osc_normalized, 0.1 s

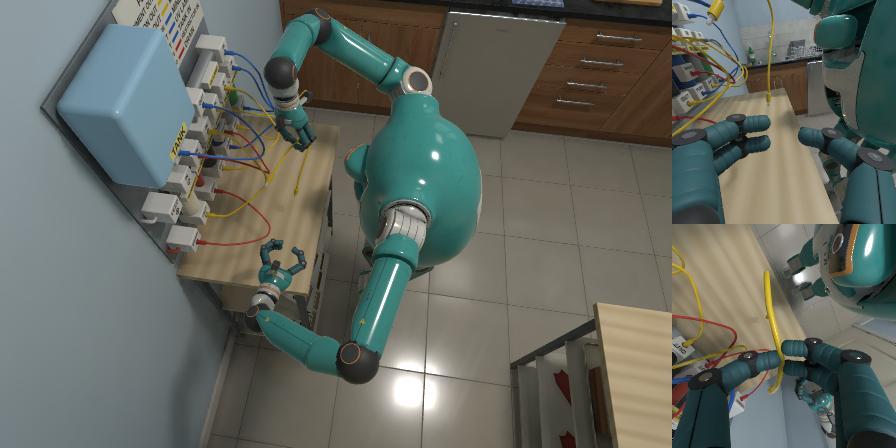R 319 22 1202, -10 5 -99, -90 43 11, 0, tips 0 -12 129, 12 5 130, -12 5 131. L 319 238 1020, -11 -98 -17, -98 14 -17, 26, tips 0 22 129, 12 -21 131, -12 -21 130. Base. Camera 104 743 2109, 7 -48 -88, -99 -15 0

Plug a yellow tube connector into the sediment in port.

[-0.001, 0.036, 0.036, -0.001, 0.011, -0.037, 1.00, 0.000, 0.000, 0.000, 0.000, 0.000, 0.000, 0.000, 0.000, 0.000, 0.000, 0.000, 0.000, 0.000, 0.000, 0.000, 0.58, 0.000, 0.000, 0.000, 0.000, 0.000, 0.000, 0.000, 0.000, 0.000, 0.000, 0.000, 0.000]
